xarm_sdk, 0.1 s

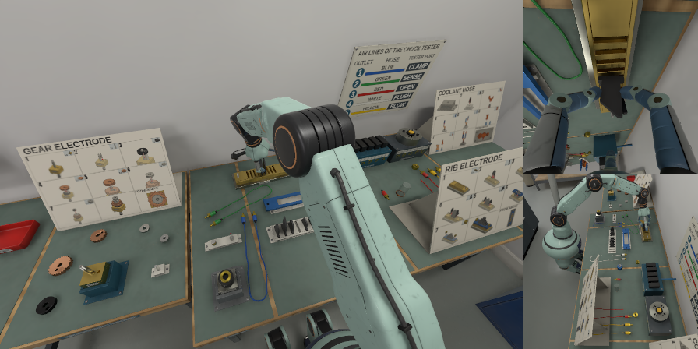R 621 -15 79, 11 -29 -95, 82 -51 25, 91, tips 0 -24 147, 21 12 147, -98 57 127. Base. Camera 51 184 650, 66 -22 -72, -32 -95 0
arm.set_servo_cartesian([621.1, -15.1, 78.6, 165.1, 10.5, 55.7])
arm.set_gripper_position(545)
arm.move_thumb(0.0, -23.7, 146.8)
arm.move_index(20.7, 11.8, 146.8)
arm.move_middle(-97.9, 56.5, 126.6)
base.move(0.0, 0.0, 0.0)

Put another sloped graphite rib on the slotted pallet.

arm.set_servo_cartesian([623.5, -15.1, 75.5, 168.2, 12.4, 55.8])
arm.set_gripper_position(454)
arm.move_thumb(0.0, -20.1, 145.8)
arm.move_index(17.5, 7.1, 145.0)
base.move(-0.2, -0.1, 0.0)
